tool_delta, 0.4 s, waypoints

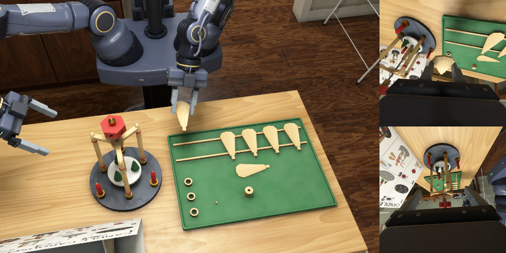R -359 825 594, 71 70 3, -4 1 100, 110. L -15 902 730, -12 81 -58, 97 21 10, 44. Base. Camera 1082, 0 80 60, 100 -1 0

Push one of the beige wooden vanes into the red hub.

R501500500499500499500 L484457446518502496490 B501500500
